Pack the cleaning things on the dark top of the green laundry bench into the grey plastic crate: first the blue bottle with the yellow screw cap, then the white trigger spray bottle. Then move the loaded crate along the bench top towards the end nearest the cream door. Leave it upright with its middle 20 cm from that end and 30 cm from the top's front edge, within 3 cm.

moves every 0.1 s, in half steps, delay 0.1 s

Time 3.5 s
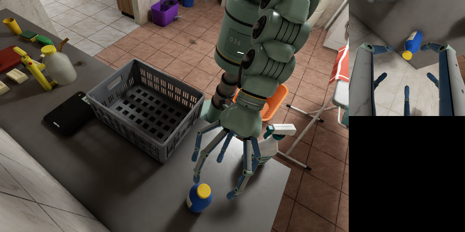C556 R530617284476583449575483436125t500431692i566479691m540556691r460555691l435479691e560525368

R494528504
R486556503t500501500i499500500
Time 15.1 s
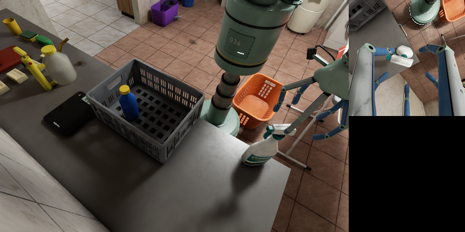C556 R591605321500600500586500449113t500437691i560481691m537551691r463551691l440481691e586511370

R494530500t500506500i495502500m497495500r503496500l505502500
R492560500t500508500i492502500m495493500r505493500l508502500
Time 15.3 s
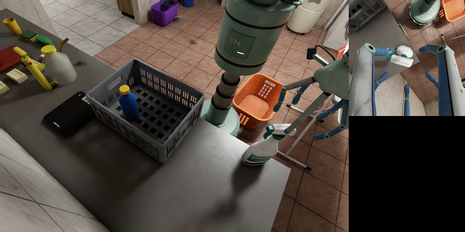C556 R591606321500600499586500449113t500437691i560481691m537551691r463551691l440481691e586511370

R494564502t500511500i488504500m493490500r507490500l512504500
R500550502t500511500i488504500m493490500r507490500l512504500
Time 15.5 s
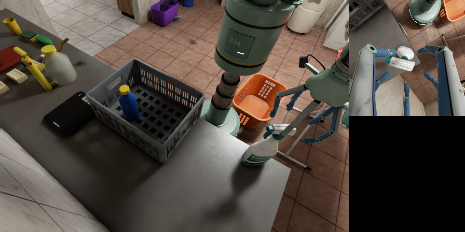C556 R590613321500600500586500449100t500444691i554482691m533546691r467545691l446482691e585515369

R502528500t500511500i489504500m493490500r507490500l511504500
R502512498t500511500i489504500m493490500r507490500l511504500
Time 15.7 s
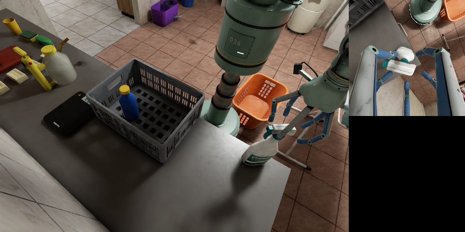C556 R590618321500600500586500449084t500451691i546485691m528539691r472539691l454485691e585518369

Rt500511500i489504500m493491500r507491500l511504500
Rt500512500i489504500m493491500r507491500l511504500
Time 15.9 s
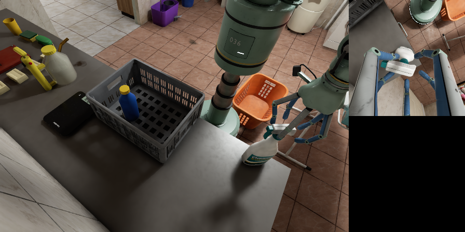C556 R591619321500600500586500449069t500459691i539487691m524533691r476533691l461487691e586519368

Rt500512500i489504500m493491500r507491500l511504500
Rt500512500i489504500m493491500r507491500l511504500
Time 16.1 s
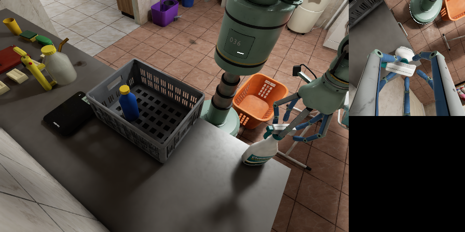C556 R591619321500600500586500449054t500467691i532490691m520527691r481527691l468490691e586519368

Rt500512500i489504500m493491500r507491500l499500500
Rt500499500i488504500m500501500r507491500
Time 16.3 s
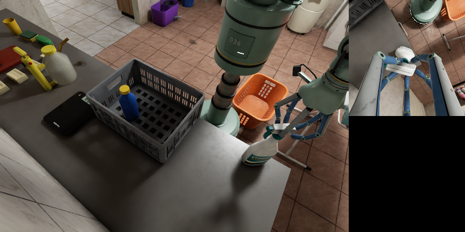C556 R591619321500600499586500449042t500473692i525492692m517523692r485521691l472491692e586519369

Ri488504500r507491500
Rt500508497i494502497m494492497r503496498l510503497
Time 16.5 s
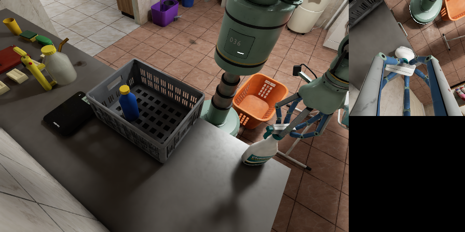C556 R591619321500600499586500449038t500473692i517494692m517523692r488516692l469490692e586519369

Rt500521494i486504492m485480492r509487492l523507493
Rt500527491i475508486m480472487r517476485l532510488
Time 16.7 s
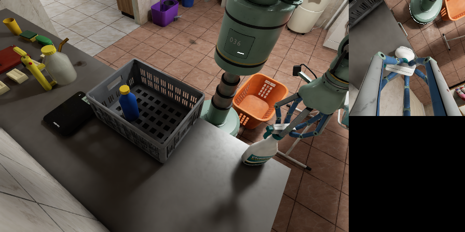C556 R591619321500600500586500449035t500475691i515495691m516522691r489516692l471491691e586519369

R500496500t500524492m480473487r518476486
R500478500
